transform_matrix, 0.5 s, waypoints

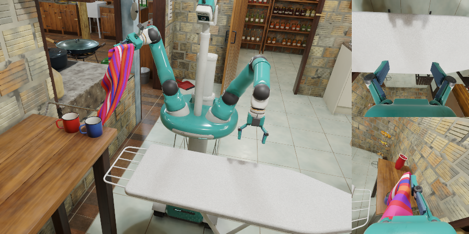R 480 -352 1397, 89 -43 -13, -30 -78 54, 2. L 546 322 1059, 18 -1 -98, 0 100 0, 96. Camera 1598 198 1737, -85 -19 -50, -24 97 5
right matrix: 0.336 -0.300 0.893 0.480 0.448 -0.783 -0.431 -0.352 0.829 0.545 -0.129 1.397; gripper: 0.002
left matrix: -0.984 0.005 0.178 0.546 0.004 1.000 -0.005 0.322 -0.178 -0.004 -0.984 1.059; gripper: 0.096

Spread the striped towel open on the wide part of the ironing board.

right matrix: 0.192 -0.023 0.981 0.520 0.551 -0.825 -0.127 -0.228 0.812 0.564 -0.146 1.404; gripper: 0.000
left matrix: -0.984 0.005 0.178 0.546 0.004 1.000 -0.006 0.322 -0.178 -0.005 -0.984 1.059
